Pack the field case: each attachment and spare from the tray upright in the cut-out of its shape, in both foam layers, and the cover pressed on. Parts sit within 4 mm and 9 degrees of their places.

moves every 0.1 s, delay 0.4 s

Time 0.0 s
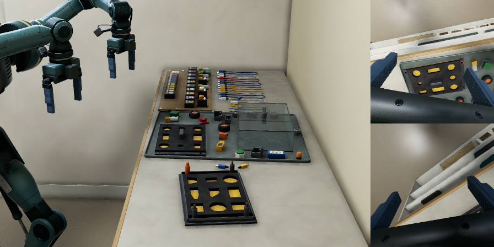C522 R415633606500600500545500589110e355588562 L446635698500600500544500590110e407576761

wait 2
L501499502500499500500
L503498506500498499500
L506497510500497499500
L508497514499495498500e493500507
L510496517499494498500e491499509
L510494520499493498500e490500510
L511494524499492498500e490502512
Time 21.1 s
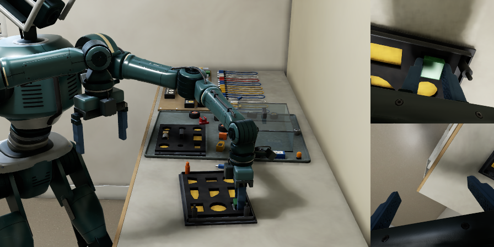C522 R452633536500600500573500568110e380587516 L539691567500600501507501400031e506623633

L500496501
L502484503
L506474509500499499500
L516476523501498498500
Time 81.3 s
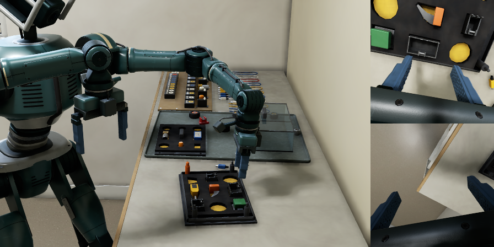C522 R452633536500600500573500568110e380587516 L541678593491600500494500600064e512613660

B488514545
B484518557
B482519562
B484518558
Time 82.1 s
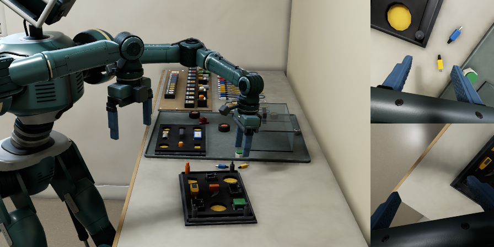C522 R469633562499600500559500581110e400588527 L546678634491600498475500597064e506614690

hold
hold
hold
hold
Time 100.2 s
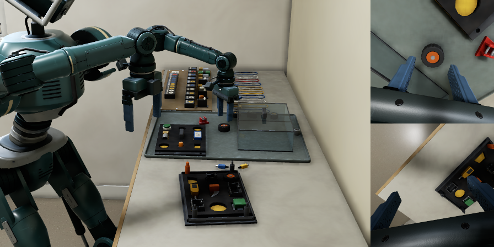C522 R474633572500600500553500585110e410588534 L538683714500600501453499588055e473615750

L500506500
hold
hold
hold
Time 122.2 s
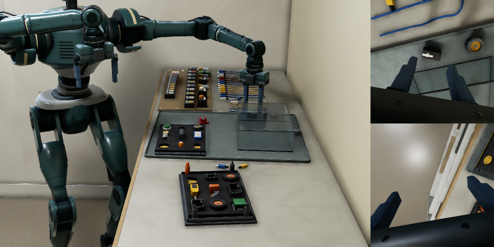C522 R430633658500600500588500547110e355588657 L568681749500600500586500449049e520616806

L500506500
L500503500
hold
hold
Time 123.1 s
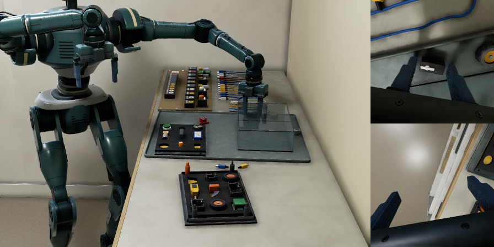C522 R430633658500600500588500547110e355588657 L568693749500600501586501450049e520619803

hold
hold
L500490500
L500474500
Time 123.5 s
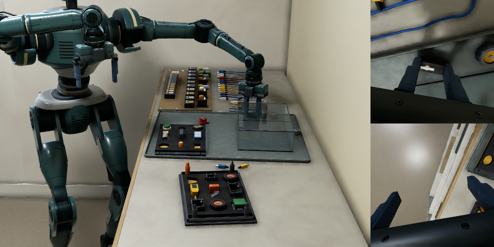C522 R430633658500600500588500547110e355588657 L568693749500600501586500450037e520619803

L499459499
L497451497500499501500
L491455487500493501500
L480470471500485500500
L471485459500478500500
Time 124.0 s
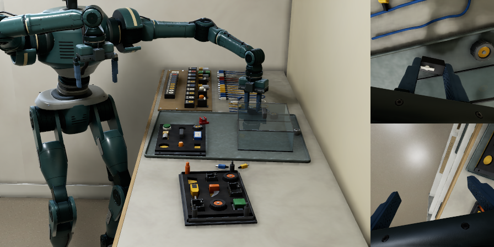C522 R430633658500600500588500547110e355588657 L568685749500600501586500450037e520618805

L467494454500472501500e506499478
L467499454500467501500e505499474
L468500455500464500500e504500473
L467501456500462501500e503502471
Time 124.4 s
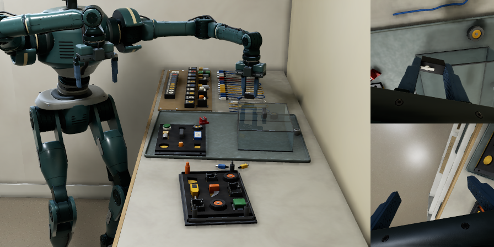C522 R430633658500600500588500547110e355588657 L563670741500600501593500463037e520615804

L468501456500460501500e502501469
L468501456500459500500
L469500457500460500500
L468500456500459501500
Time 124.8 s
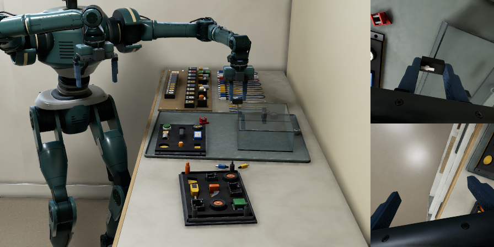C522 R430633658500600500588500547110e355588657 L549669721500600501599500511037e522615793

L468501455500459501500
L468503456500462500500
L468507455500464500500e489503457
L468511456500467500500e486503458
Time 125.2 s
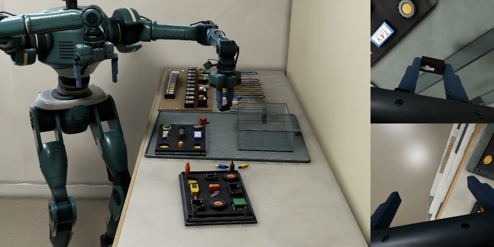C522 R430633658500600500588500547110e355588657 L535669703499600501576500565037e523616779

L469516458500472500500e484505461
L474521464499479500500
L482525474499486500500
L490520485500493500500
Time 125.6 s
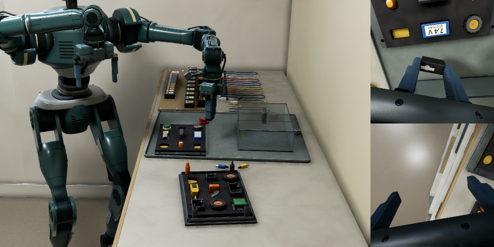C522 R430633658500600500588500547110e355587657 L522671684498600502531499595037e520618760

L496511495500497500500
L499502499
hold
hold
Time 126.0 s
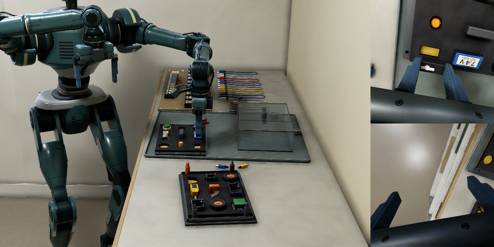C522 R430633657500600500588500547110e355588657 L512680670498600501504499600037e513621746

L500509500500501499500
L500517500
L500518501
L501512500
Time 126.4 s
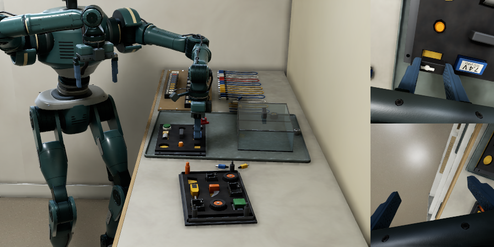C522 R430633658500600500588500547110e355588657 L511682669498600501503499600037e512622744

L501509500
L500508500
L500507500
L500506500
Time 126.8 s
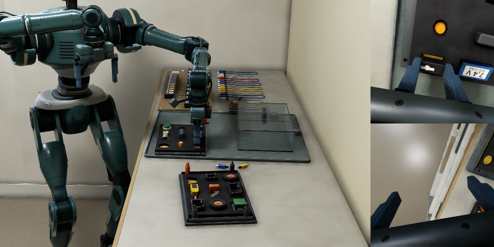C522 R430633657500600500588500547110e355588657 L511687670499600501504499600037e512625744

hold
hold
hold
L499499500500500500510
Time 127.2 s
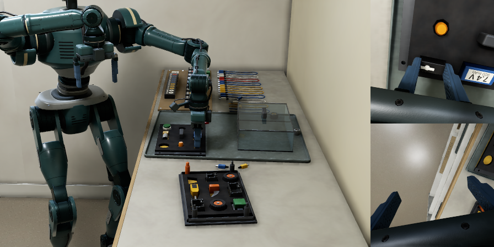C522 R430633658500600500588500547110e355588657 L512691670499600501503499600037e511626744

L500499500500500500507
L500498500
L500496501
L500486504500501500500
L501477510500504500500
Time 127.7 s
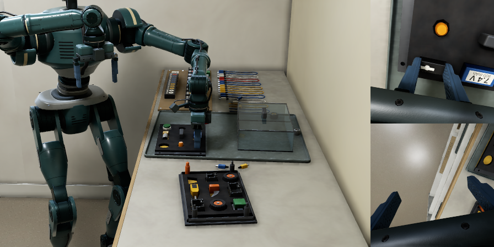C522 R430633658500600500588500547110e355588657 L511691670499600501504499600037e511627744

L503479525500510500500
L505488542500517500500e520490540
L507493550500524500500
L506496551500528500500
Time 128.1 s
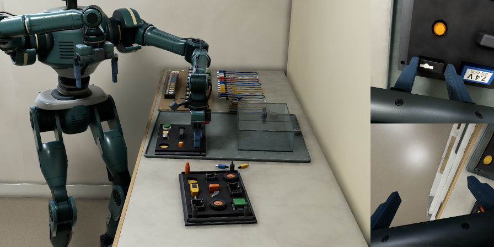C522 R430633657500600500588500547110e355588657 L511689670499600501504499600044e512626745

L505499552500531500500
L506500551500533500500
L506500551501533500500
L506501551501531500500
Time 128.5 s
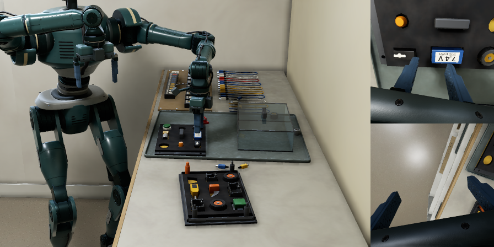C522 R430633658500600500588500547110e355588657 L513682685500600500527500596044e519622760

L505502550501528500500
L505502548501525500500
L505504541500519500500
L504505532500513500500
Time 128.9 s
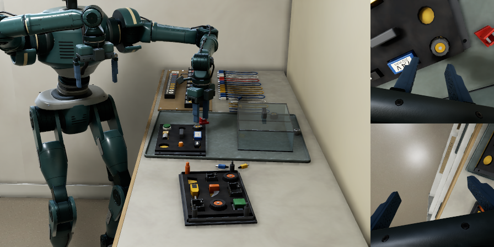C522 R430633658500600500588500547110e355588657 L516681707500600500568500574044e523620782

L502503518
hold
L500500500501500500500
hold
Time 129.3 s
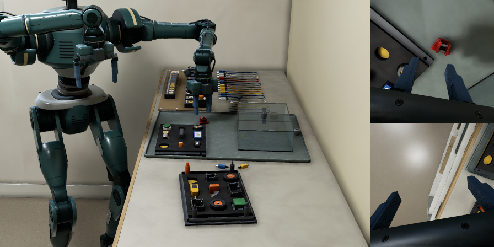C522 R430633658500600500588500547110e355588657 L518682727500600500589500545044e521618802

hold
L501509501
L501517501
L500520500
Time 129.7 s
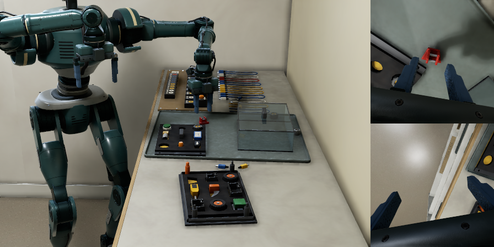C522 R430633657500600500588500547110e355588657 L518683732500600500592500540044e520617806

L500518500
L500513500
L500507500
hold
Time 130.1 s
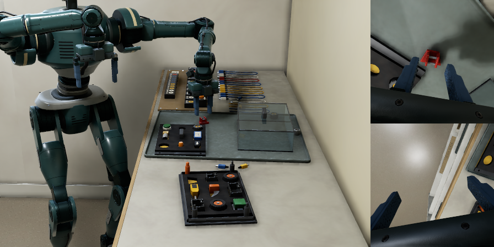C522 R430633658500600500588500547110e355588657 L518687732500600501592499540044e520618805

hold
L500500500
hold
L500500500500500501460
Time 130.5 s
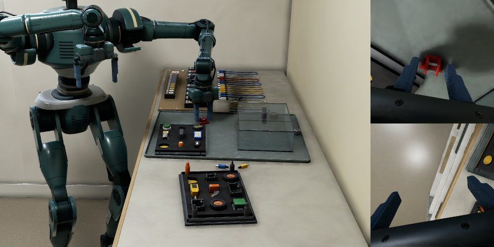C522 R430633658500600500588500547110e355588657 L518692732500600501592499540044e520619805

L500500500500500501460
L500500500500500500460
hold
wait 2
L500498500
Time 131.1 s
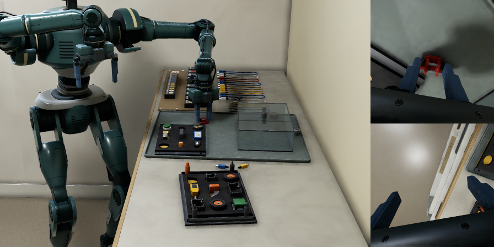C522 R430633658500600500588500547110e355588657 L518692732500600501592500540032e520619804

L500487499
L501476497500503500500
L502471491500513500500
L504472485500523500500
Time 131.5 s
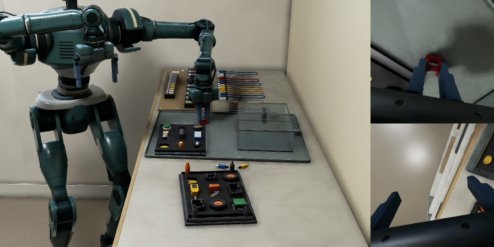C522 R430633658500600500588500547110e355588657 L518692732500600501592500540021e520619804

L505482482500529500500e505496484
L505491482500532500500
L504498482500532500500
L504501483500531500500
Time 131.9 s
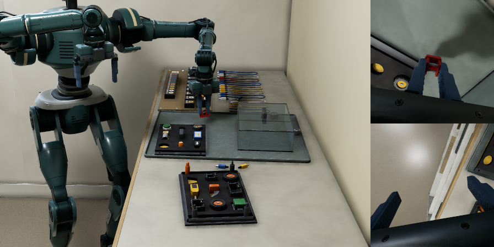C522 R430633658500600500588500547110e355588657 L519683729500600501596500528021e520618804

L504504485500526500500
L504506487500519499500
L502505491499511499500
hold
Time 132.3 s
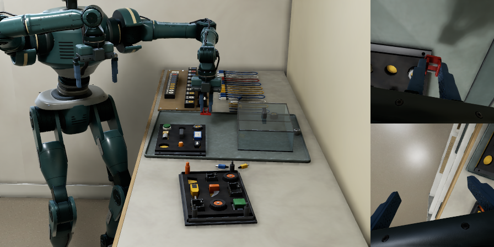C522 R430633658500600500588500547110e355588657 L521679722500600501598501482021e522617797

hold
hold
B504499497
B513495489
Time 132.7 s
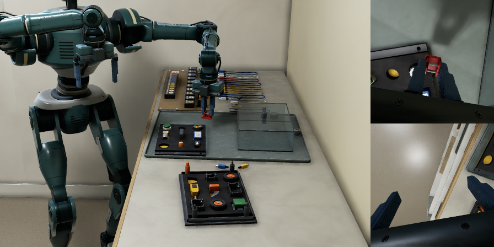C522 R430633657500600500588500547110e355588657 L522681717500600500591500459021e522618792

B527489477
L500501498501500500500 B540484467
B549480458
B554477454
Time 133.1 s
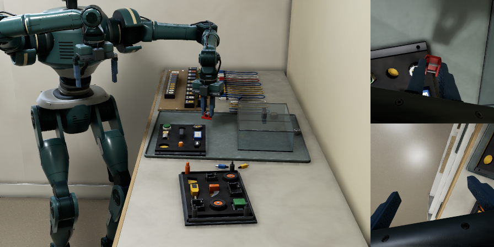C522 R430633657500600500588500547110e355588656 L522681716500600500591500459021e523618791

B554477454
B552478456
B544482462
B532487472
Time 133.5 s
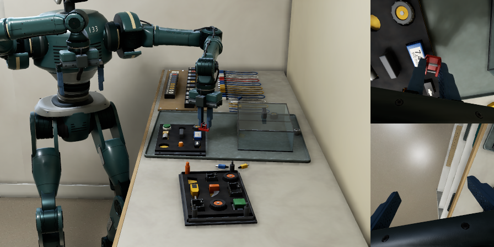C522 R420633634499600500593500537110e347588643 L518681683500600501586500449021e526618763

B519493483
hold
hold
hold
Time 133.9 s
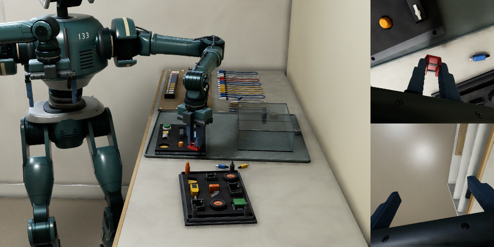C522 R405633608500600501597500525110e333588626 L508681645500600501579500439021e526618721

hold
hold
hold
hold
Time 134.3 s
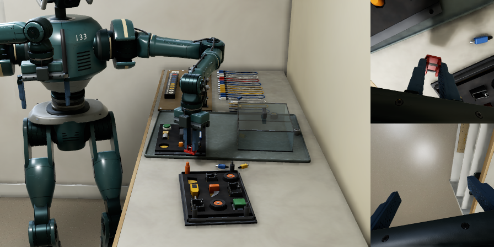C522 R402633605500600500597500523110e330588623 L506681640500600500578500438021e525618712

L500492491500504500500
L500485480500510500500
L500486468500520500500
L500491461500527500500
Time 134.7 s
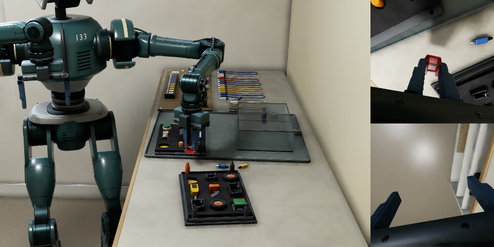C522 R402633605500600500597500523110e330588623 L506681640500600500578500438021e525618712

L501495459500531500500
L501498459499532500500
L501502460499531499500
L501506461499529499500
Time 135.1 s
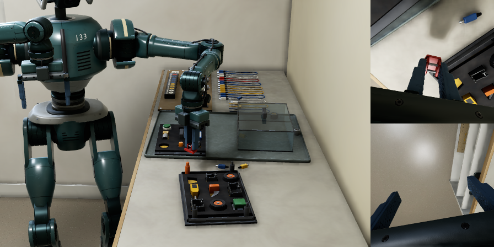C522 R402633605500600500597500523110e330588623 L506676630500600501564501423021e524618705

L501513469499521499500e484501470
L501517479499511500500e488504480
L500512490499504500500
L500505497
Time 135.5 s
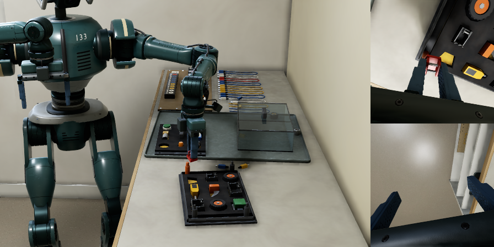C522 R402633605500600500597500523110e330588623 L507676613500600501523501403021e518619689

hold
hold
hold
hold
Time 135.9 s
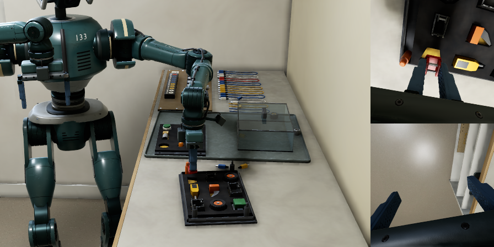C522 R402633605500600500597500523110e330588623 L507681605500600500508500400021e513621680

hold
L500500501
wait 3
L500509500500501500500
L500517500
L500518500501501500500
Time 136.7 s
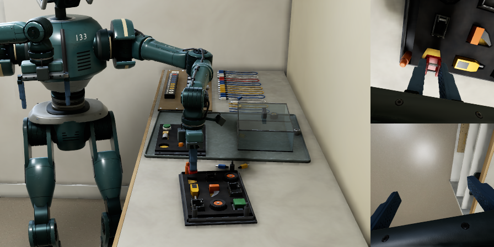C522 R402633605500600500597500523110e330588623 L507681605500600500508500400021e513621681

L500512499
L500509499
L500508500
L500508500
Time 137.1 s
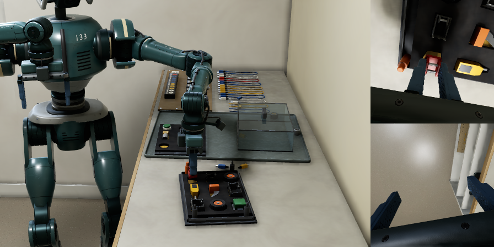C522 R402633605500600500597500523110e330588623 L507686605500600500507500400021e513622680

L500506500
L500503500
hold
hold
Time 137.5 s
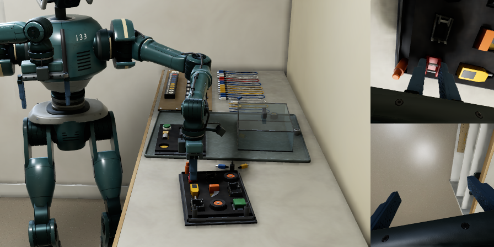C522 R402633605500600500597500523110e330588623 L507690605500600501507501400021e512624679

L500500500500500500521
L500499500
L500498500
L500495500
L500482501
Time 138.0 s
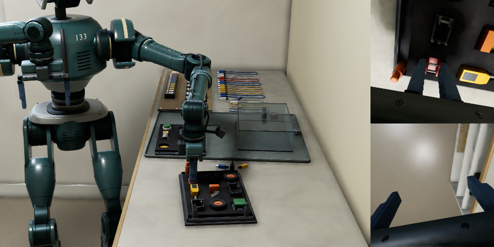C522 R402633605500600500597500523110e330588623 L507691605500600501507501400021e511625679

L502468503
L508461513500499500500
L515461525500498500500e517481525
L521467535500497500500
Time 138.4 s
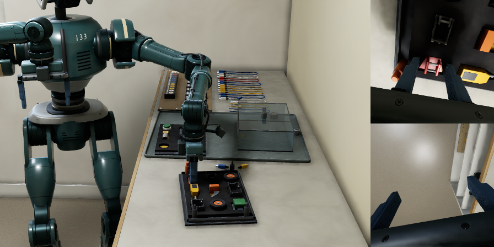C522 R402633605500600500597500523110e330588623 L507690605500600501507501400042e512625680

L524475541500496500500
L527483545500496500500
L528488547500495500500
L527494547501494500500
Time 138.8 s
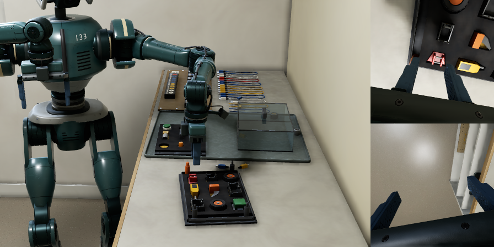C522 R402633605500600500597500523110e330588623 L509677609500600500508500400042e516618686

L528498547501494500500
L528500547501494500500
L528500547500493501500
L528500547500493501500
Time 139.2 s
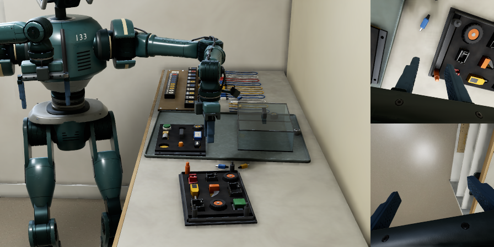C522 R402633605500600500597500523110e330588623 L521667629501600499514499401042e524615705

L529500547501493500500
L528499547501493500500
L528499547500493500500
L529500547500493500500
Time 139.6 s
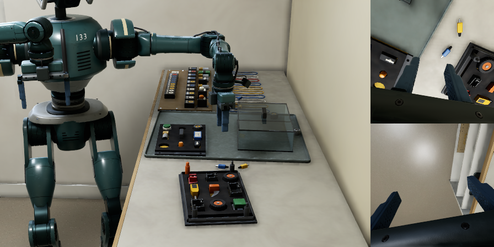C522 R402633605500600500597500523110e330588623 L533666649500600500524500403042e526614725

L529500547501492500500e491499532
L528500547501492499500e490501530
L528499547500493499500e489501528
L529499548500493500500
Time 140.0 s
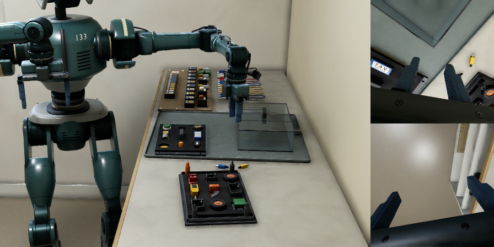C522 R402633605500600500597500523110e330588623 L543666667500600500533500405042e524613742

L528500547500493500500
L528500547501493500500
L528500548501493500500
L528500547500493500500
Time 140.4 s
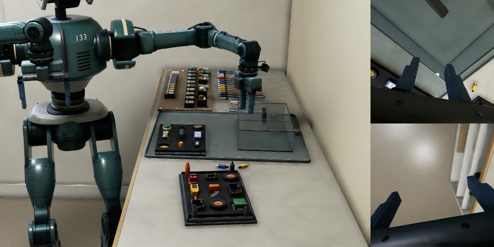C522 R402633605500600500597500523110e330588623 L557666690500600500544500410042e519613755

L529501547500494499500
L528502547500495499500e498503505
L528503547501495499500
L528506546501495500500
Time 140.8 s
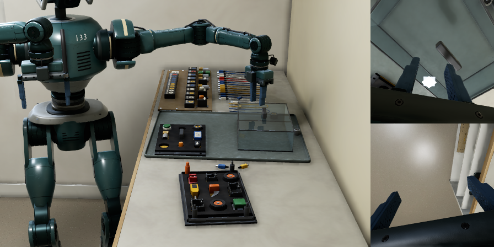C522 R402633605500600500597500523110e330588623 L569665710500600500553500415042e515612763

L526510544501496500500
L522514535500497499500
L516516526500498499500
L509510513
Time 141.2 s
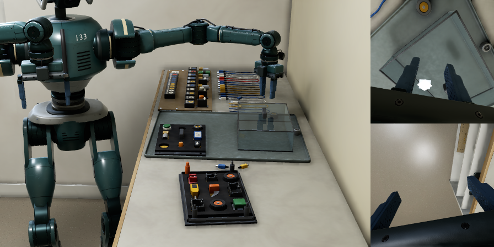C522 R402633605500600500597500524110e330588623 L581666730500600500560500420042e514612765

L503503504
hold
L500500500
L500503500
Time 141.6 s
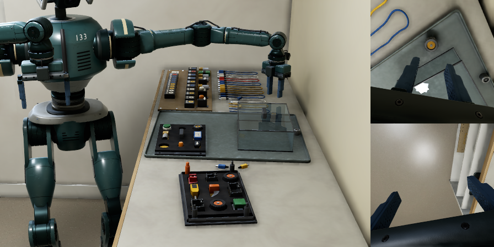C522 R402633605500600500597500523110e330588623 L589671745500600500564500423042e516613761

L500516500
L499530500500499501500
L499537500
L500537500
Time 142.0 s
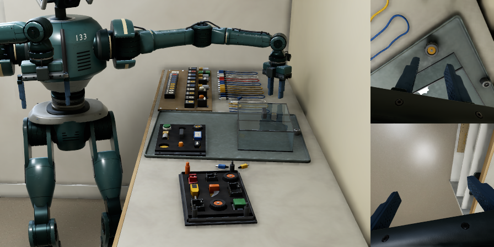C522 R402633605500600500597500523110e330588623 L590672747500600500564500423042e516613760

L500528500
L500517500
L500509500
L500505500
